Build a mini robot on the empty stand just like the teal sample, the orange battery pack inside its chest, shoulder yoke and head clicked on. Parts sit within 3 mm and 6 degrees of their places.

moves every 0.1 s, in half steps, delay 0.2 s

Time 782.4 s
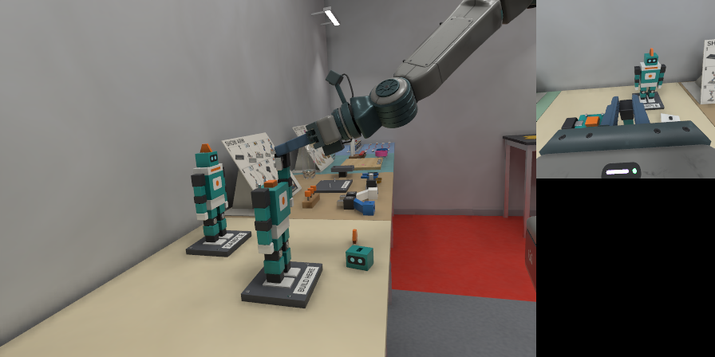C510 R506511425411531534536500593023e630441410

R490526481
R493524483
R496516488
R499510494
R499506498
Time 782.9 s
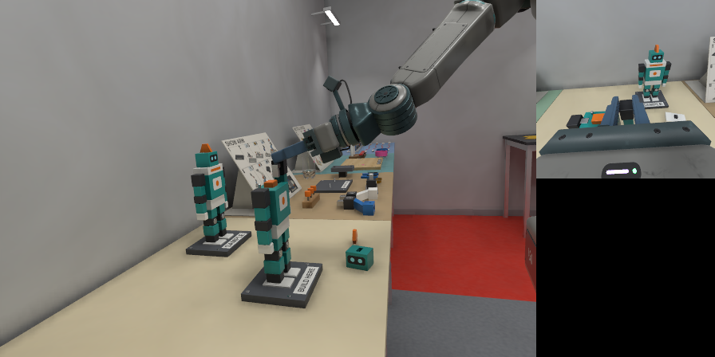C510 R505516421411531534536500593023e625443413

R499502498
hold
hold
R500500500
hold
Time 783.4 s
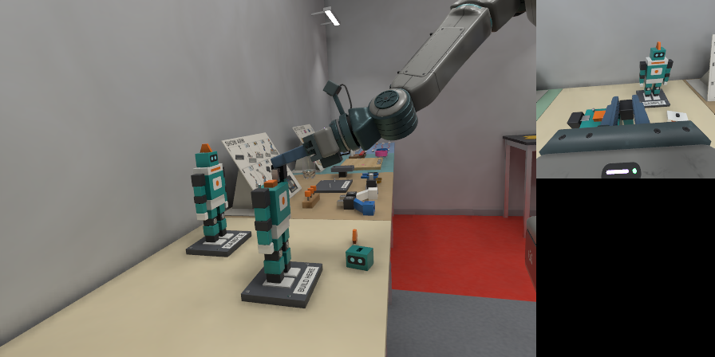C510 R504517420411531534536500593023e624444413

hold
hold
R500502500498500501500
R499506498
R500510500
R500508500
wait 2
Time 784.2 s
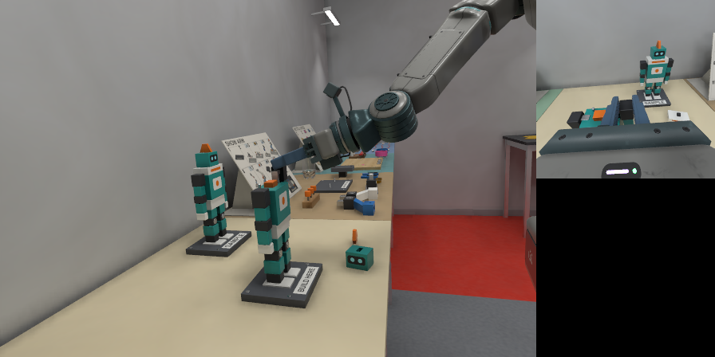C510 R504518420411531534536501593023e624445415

hold
R501510497
R501518497
R499524498
R500522500
R500516500
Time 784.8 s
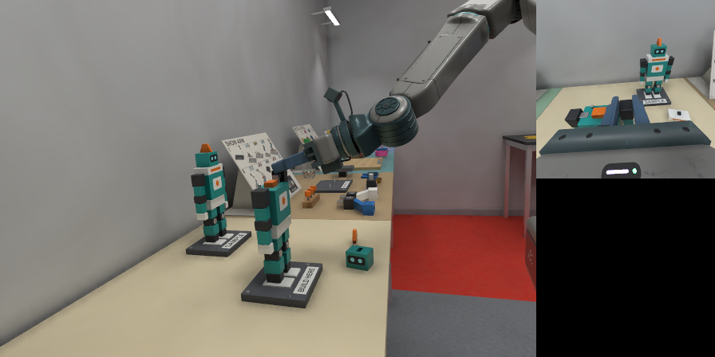C510 R504521420411531534536501593023e623448417

R500516500
hold
hold
hold
R500500500500500500519
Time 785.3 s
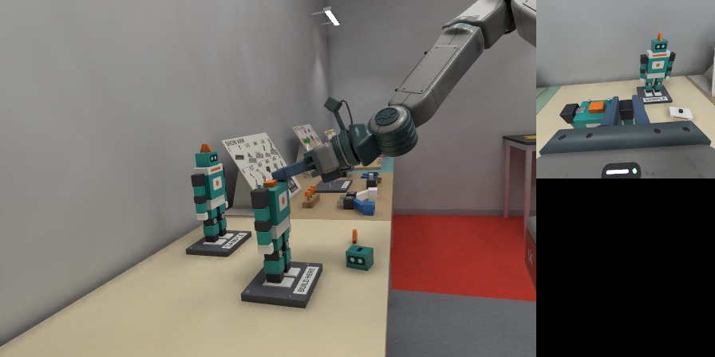C510 R504524420411531534536501593023e622450418

hold
hold
hold
R500498500
R501484502
R499470507500500496500e510470477
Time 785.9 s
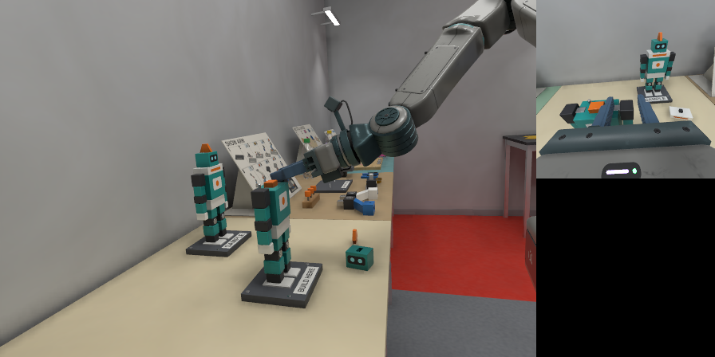C510 R504524420411531534536501593042e622450418

R495466537508494480500e499434451
R487472570516488462528e476410429
R484488594523480445500
R484504603524474438500
R487520609524468433500
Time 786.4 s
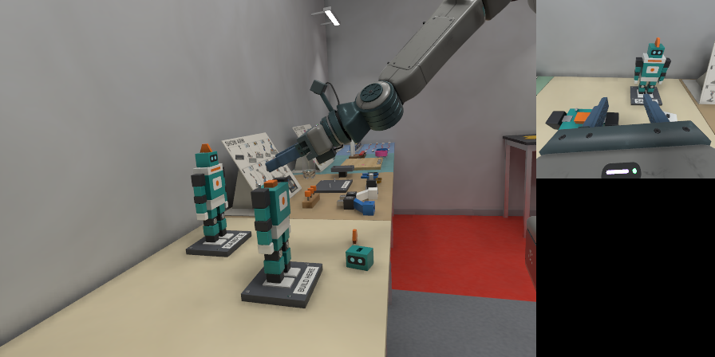C510 R502518434420551530523481595070e618434405

R490532605521464432500
R493546599517460434500
R495558593514456436500
R497574588509454436500
R495582580506450438500
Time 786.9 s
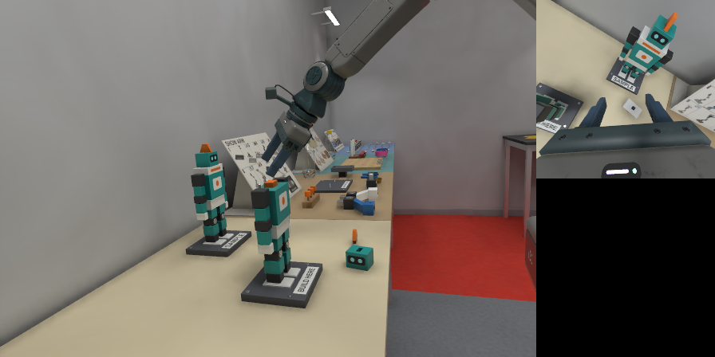C510 R499527457446582519479465591070e592433403

R498592569502448440500
R499598559497446443500
R502598542494450449500
R502594526490458460500
R504580512493474474500
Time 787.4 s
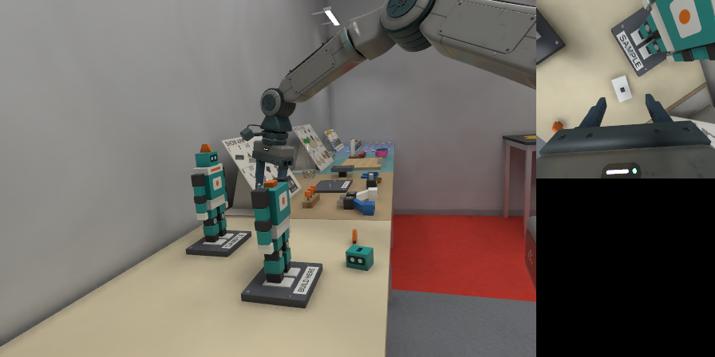C510 R498552475491600503425492566070e568464416

R503562505497488486500
R501536502500496496500
R500518500
R500508500
hold
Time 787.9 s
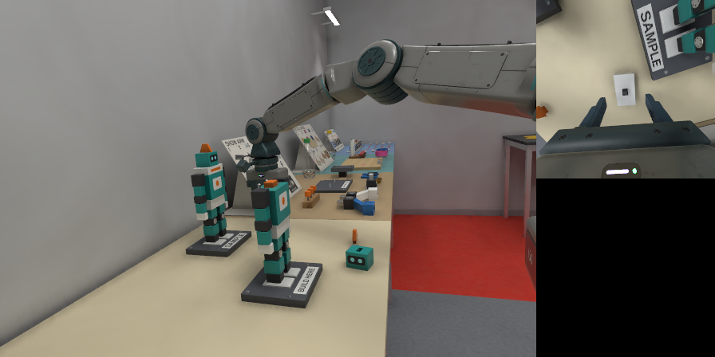C510 R499563476500600500419500559070e560480418

R500504500
hold
hold
hold
R499510498
R499524498
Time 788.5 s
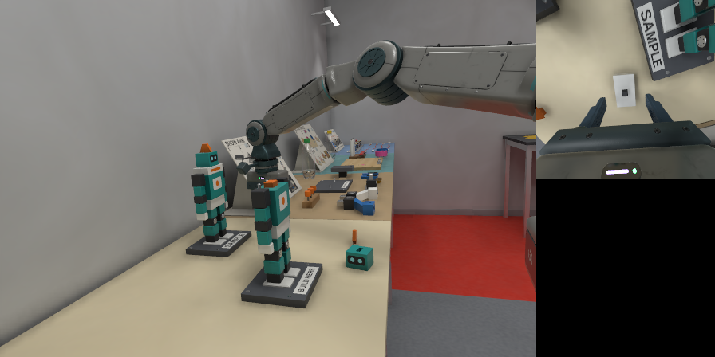C510 R499564476500600500419500559070e560480418

R501542497
R499550498
R499546498
R499536498
R500520500
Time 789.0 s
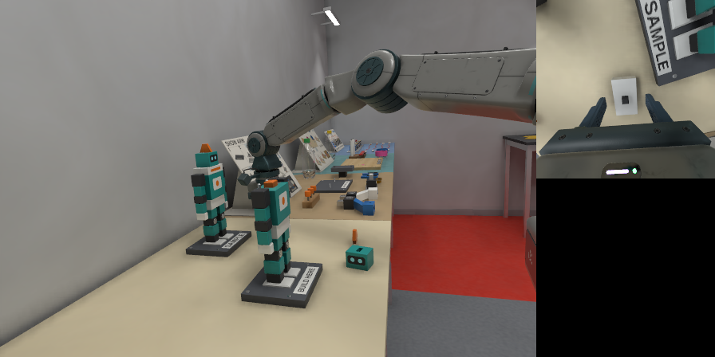C510 R499574475500600500419500559070e559485418

R500510500
hold
hold
R501500502500500500463
hold
R500500500
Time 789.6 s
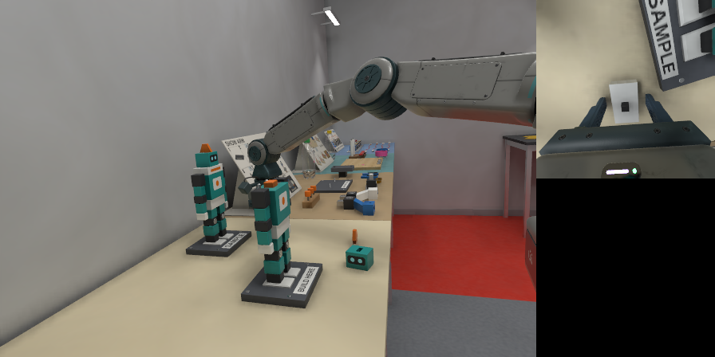C510 R499576475500600500419500559070e559487418

hold
hold
hold
R500484500
R501468497
R501442488500498500500
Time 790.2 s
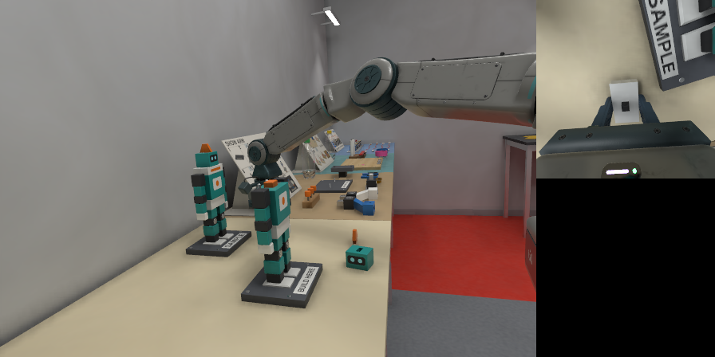C510 R499574475500600500419500559043e559486418

R500424475498496501500
R502406461500494500500
R503404451500492500500
R502404444500490500500
R503406442499490498500
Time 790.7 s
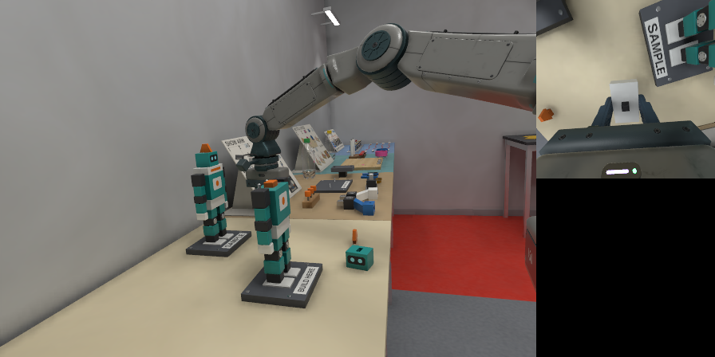C510 R499556468500600501417499556043e563468415

R502406440499492498500
R501406438499492498500e527428465
R502408436498490501500
R504412430498490501500
R503418424499490498500
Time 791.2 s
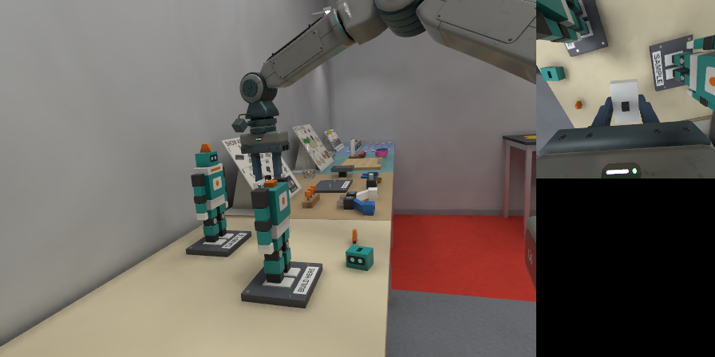C510 R499532453500600501413500549043e570447406

R502426418499492498500
R503438410499490498500
R503452403500490500500
R502472397500490500500
R501490395500492500500
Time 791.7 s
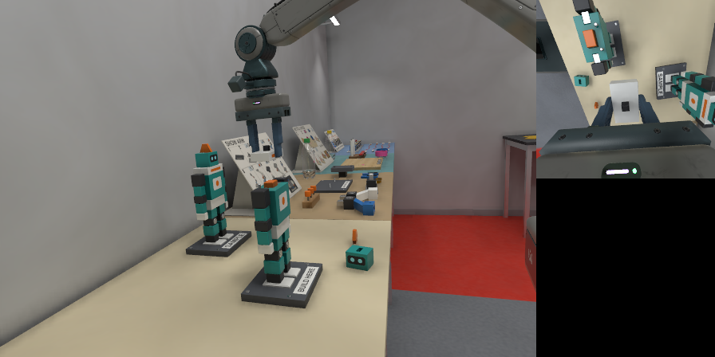C510 R500515431500600501409500541043e576431393

R503506403499492498500
R503514415
R502526440
R500530466498498501500
R501526486
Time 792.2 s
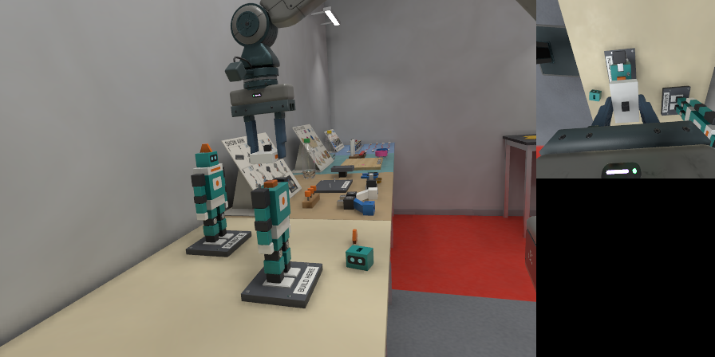C510 R501517408501600501407500536043e578424383

R500514496
R500506500
R500504500
hold
hold
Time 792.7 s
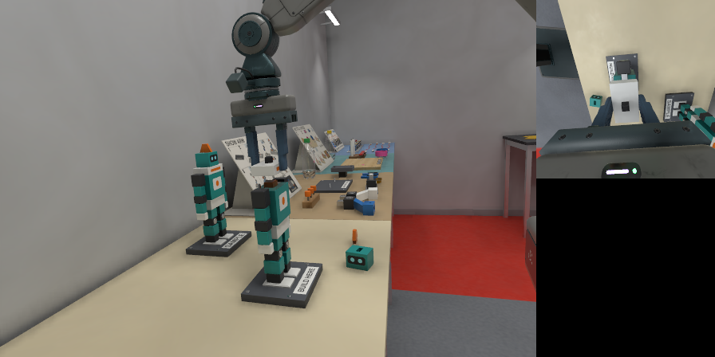C510 R501520407500600500407500535043e577424383

hold
R499510498
R498520496500502500500
R498520496
R500512500
R500508500
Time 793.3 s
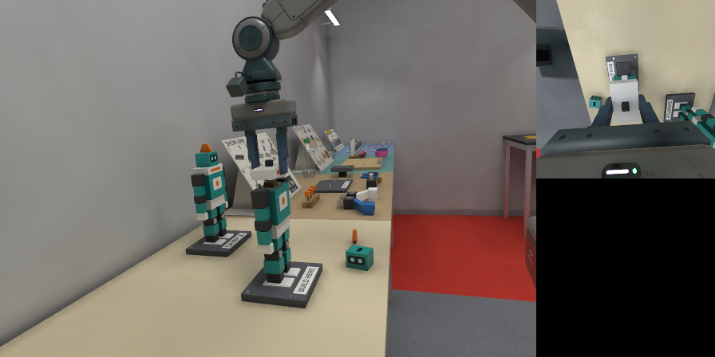C510 R501523406500600500407500536043e576425384

R500512500
R498524501
R500534500
R500528500
R500528500
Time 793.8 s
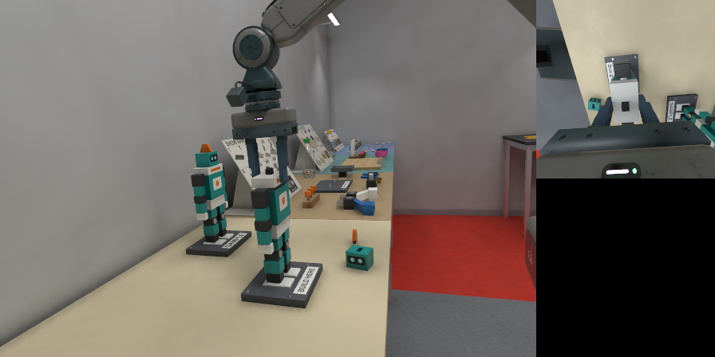C510 R500526406500600500407500536043e575426385

hold
hold
R500514500
R500502500
R500496500
R500492500
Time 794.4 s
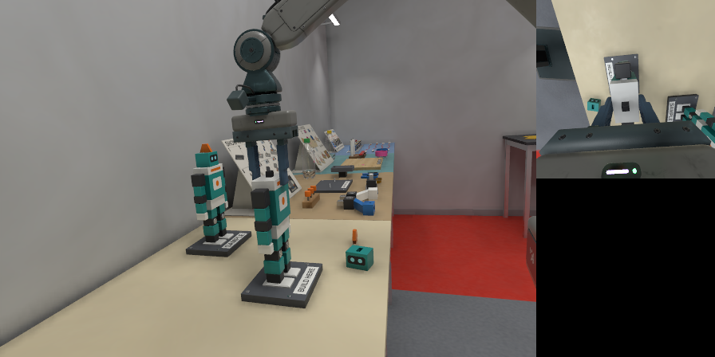C510 R500526406500600500407500536043e575426385

R500490500
hold
hold
hold
hold
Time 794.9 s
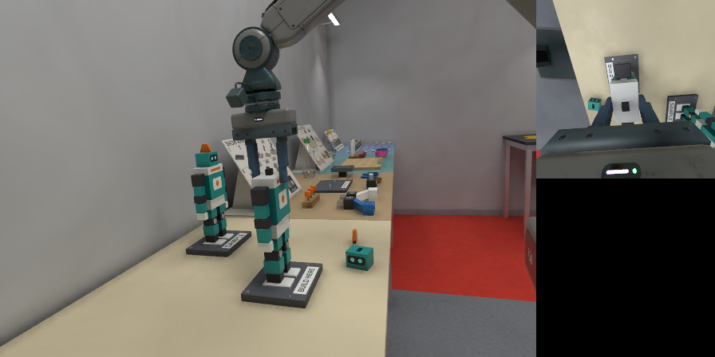C510 R500525406500600500407500536043e576426384

R500502500
R500506500
R500506500
R500504500500500500519
hold
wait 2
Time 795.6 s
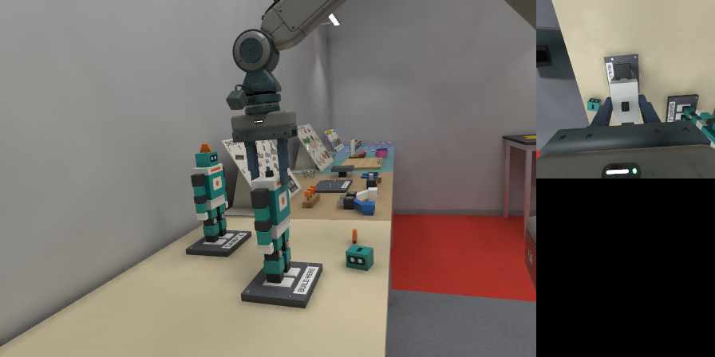C510 R500526406500600500407500536062e575426385

R502498499
R502484499
R502468499
R508454503
R522450507
R556466516500506500500
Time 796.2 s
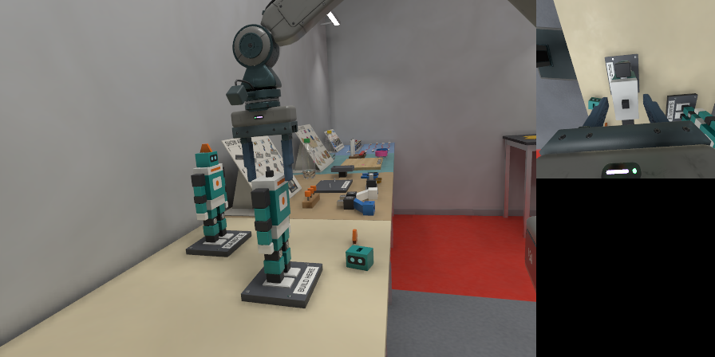C510 R501521406500600500407500536062e577424383

R590492525500510500510
R608514529500512500500
R609524531500512500500
R604540529500512500500
R595556527500512500500
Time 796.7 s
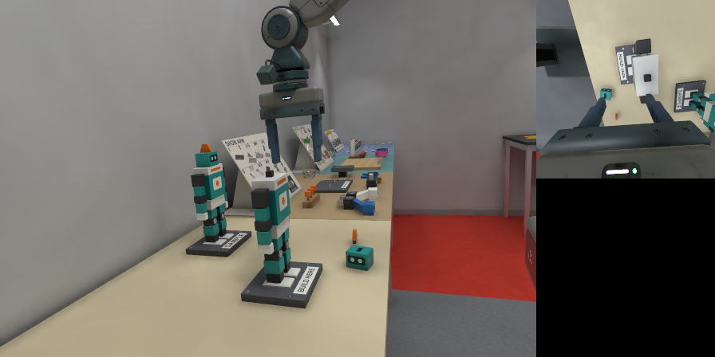C510 R519518411500600500409500542072e590417377

R579576522499512498500e522506525
R564590518499512498500
R546604514500512500500
R532606510500512500500
R518602504500512500500
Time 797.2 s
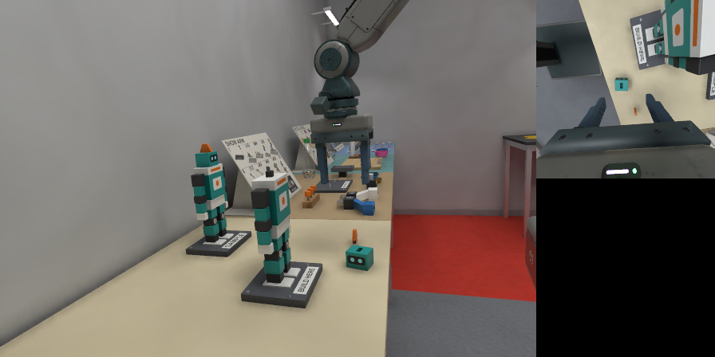C510 R541539418500600500415500553072e594419383

R508590503500510500500
R503572501
R500554500
R500534500
R500516500
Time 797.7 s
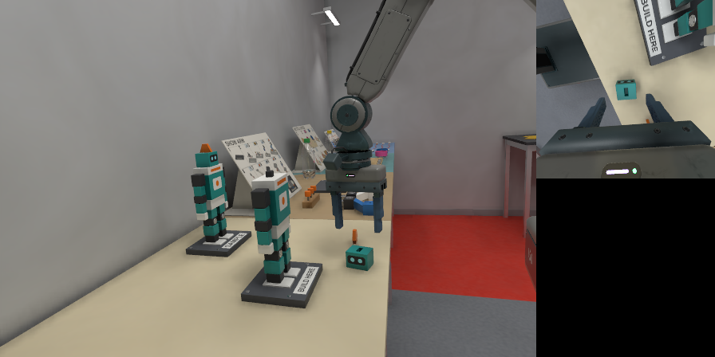C510 R543559419500600500419500558072e586428395

R501506502
R500504500
hold
hold
hold
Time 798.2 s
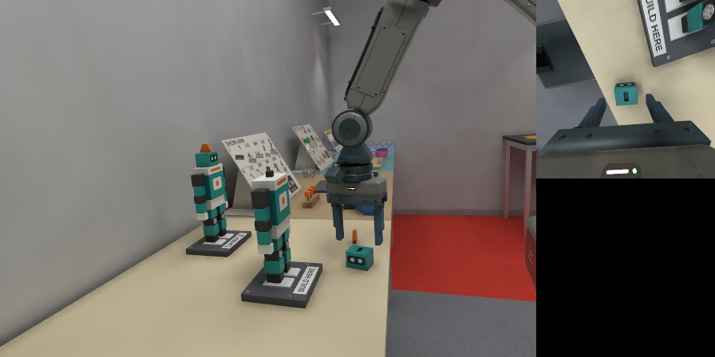C510 R543563418500600500419500558072e585430396

R501510502
R500520504
R500534504
R499542503
R500540500
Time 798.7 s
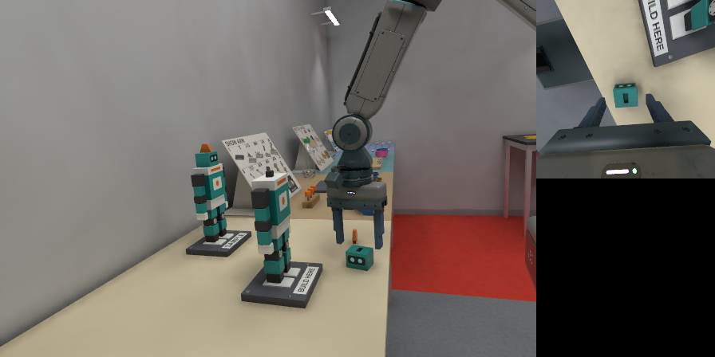C510 R543567419500600500419500558072e583432398

R500530500
R500518500
R500510500
hold
hold
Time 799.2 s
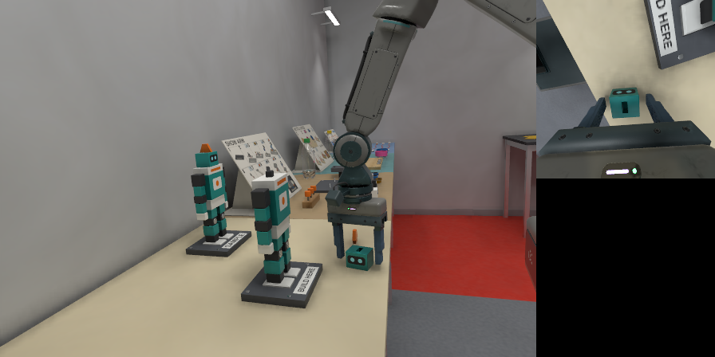C510 R543574419500600500419500558072e579436401

R500500500500500500463
hold
hold
hold
hold
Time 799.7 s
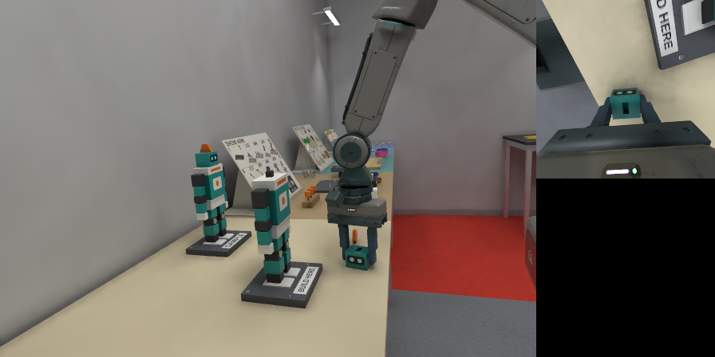C510 R543574419500600500419500558045e579436401

hold
R502486499
R500470500500498500500
R495444498500488500500
R486424496500474500500
R476408492500454500500
R469402489500438500500
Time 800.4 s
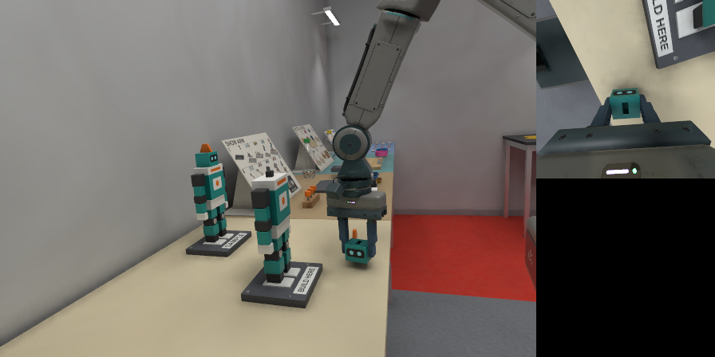C510 R542566419500600500416500554045e585431397

R465400489499428498500
R462400488499428498500
R460402489497428499500
R458402488498428501500
R457402487498428501500
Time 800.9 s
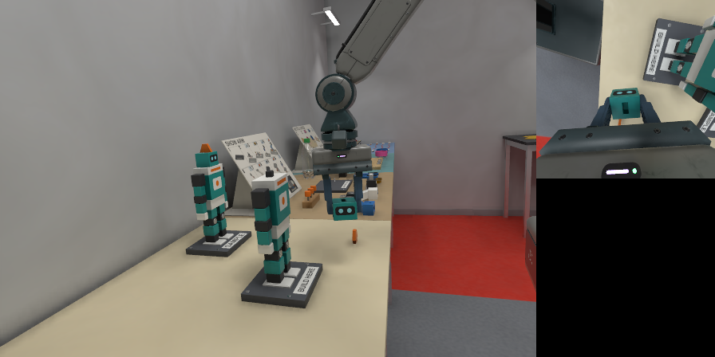C510 R534541416500600501400500500045e595422389

R454404486500428500500
R447410485499428498500
R437418483499426498500
R425434478499428498500
R414452475500430500500
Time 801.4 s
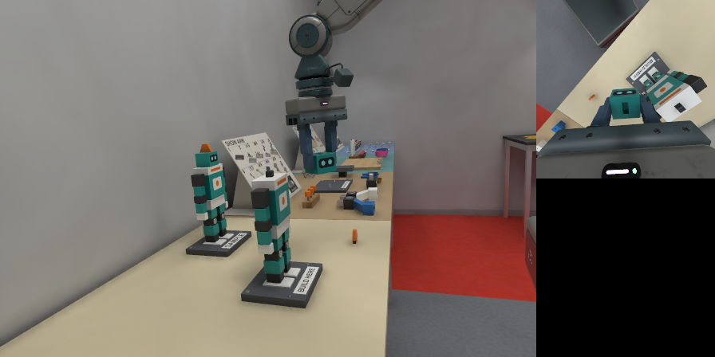C510 R522516413500600501420500440045e597420386

R414480475498440501500
R424502479498452501500
R447522485500470500500
R470530491500486500500
R489526497
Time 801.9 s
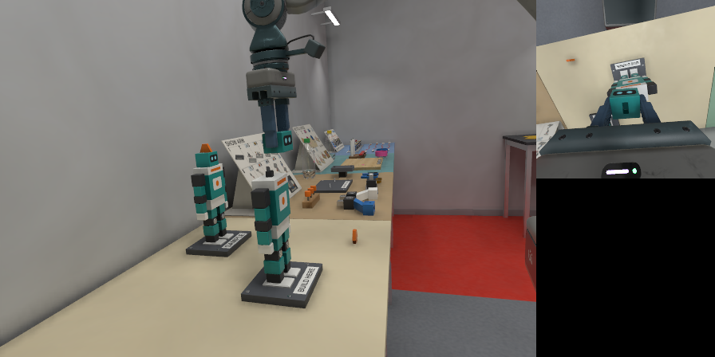C510 R502509407500600500461500408045e586428393

R497514499
R500508500
hold
R500502500
hold
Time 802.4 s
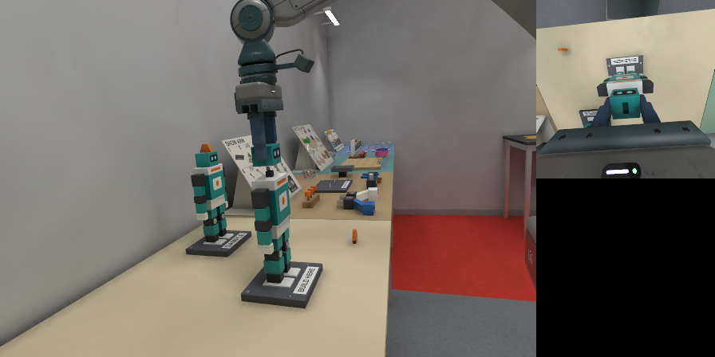C510 R500514406500600500464500407045e584429395

hold
R503506501
R504510503
R503512501
R500510500
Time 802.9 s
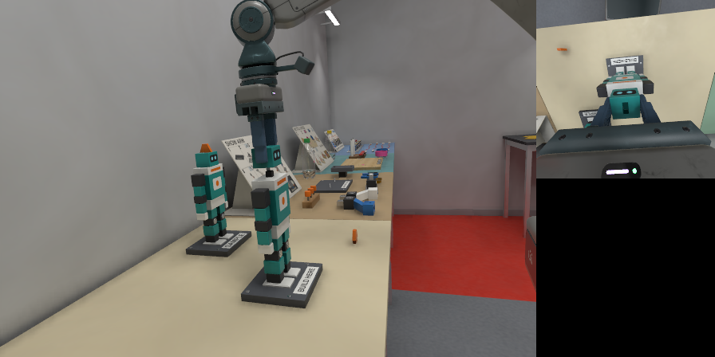C510 R500515406500600500464500407045e584430395

R500510500
R501510502
R501512502
R500516500
R500524500
